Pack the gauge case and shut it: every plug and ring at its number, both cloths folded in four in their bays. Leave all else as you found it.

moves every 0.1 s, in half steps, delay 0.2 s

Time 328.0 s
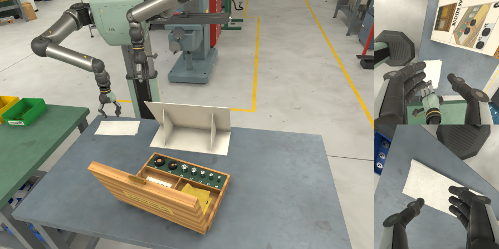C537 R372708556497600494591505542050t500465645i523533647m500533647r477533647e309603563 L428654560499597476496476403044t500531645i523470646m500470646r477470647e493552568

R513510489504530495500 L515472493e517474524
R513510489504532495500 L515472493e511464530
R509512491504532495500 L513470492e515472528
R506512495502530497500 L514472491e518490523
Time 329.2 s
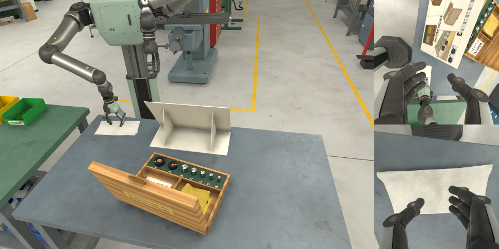C537 R378719550501600500600499494050t500465645i523533647m500533647r477533647e313614564 L447636543498597476496476403044t500531645i523470646m500470646r477470647e514548587

L513490489
hold
hold
R499500502
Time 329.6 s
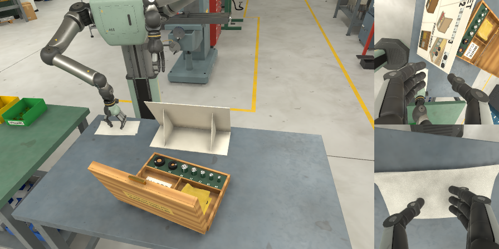C537 R378723550502600500600498494050t500465645i523533647m500533647r477533647e314616565 L454633537498597476496476403044t500531645i523470646m500470646r477470647e517550590

hold
hold
L495498504
R498498503 L493498503
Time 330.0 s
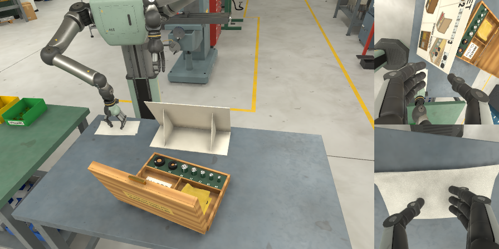C537 R378723550502600500600498494050t500465645i523533647m500533647r477533647e314616565 L454633537499597476496476403044t500531645i523470646m500470646r477470647e517549590

hold
hold
L498498503
hold
R499500502
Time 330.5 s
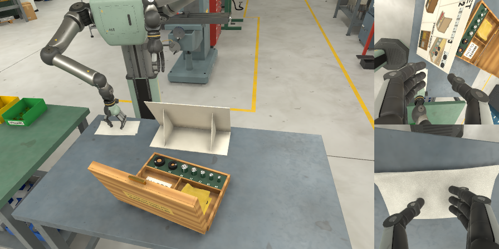C537 R378723550502600500600498494050t500465645i523533647m500533647r477533647e314616565 L453633537499597476496476403044t500531645i523470646m500470646r477470647e516549589

R499506502501500498500
R498510503
R498510503
R499508502
R499506502
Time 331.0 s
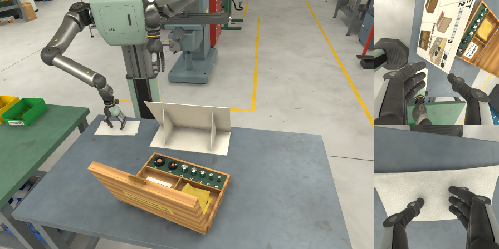C537 R378725550502600500600498494049t500466645i523533647m500533647r477533647e314617565 L453633537499597476496476403044t500531645i523470646m500470646r477470647e516549589

R498506503498500499500
hold
hold
hold
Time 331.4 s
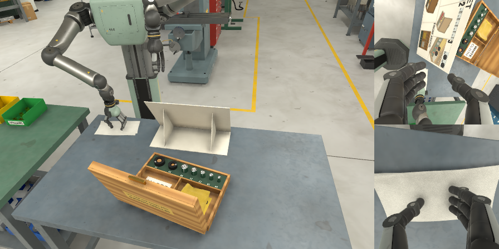C537 R378725550502600500600498494050t500465645i523533647m500533647r477533647e314617565 L453633537499597476496476403044t500531645i523470646m500470646r477470647e516549589

hold
Rt500503500i500497500m500497500r500497500
Rt500505500i500495500m500495500r500495500
R499504502i500495500r500495500
Rt500505500i500495500m500495500r500494500
Rt500505500i500495500m500495500r500494500
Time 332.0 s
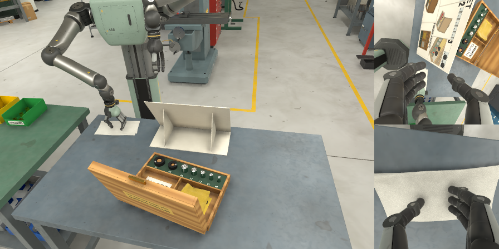C537 R378725550502600500600498494047t500466645i523531647m500530647r477531647e314617565 L453633537499597476496476403044t500531645i523470646m500470646r477470647e516549589

Rt500505500i500494500m500495500r500494500
Rt500505500i500495500m500495500r500494500
Rt500505500i500495500m500495500r500494500
Rt500505500i500495500m500495500r500494500
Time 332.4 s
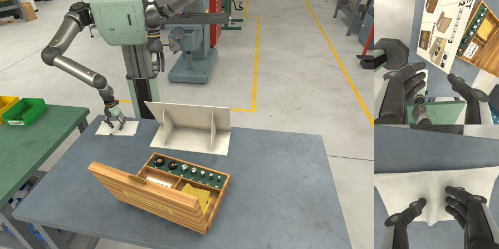C537 R378725550502600500600498494037t500470645i523525647m500525647r477524647e314617565 L453633537499597476496476403044t500531645i523470646m500470646r477470647e516549589

Rt500505500i500495500m500495500r500494500
Rt500505500i500495500m500495500r500494500
Rt500505500i500495500m500495500r500494500
Rt500504500i500495500m500495500r500494500
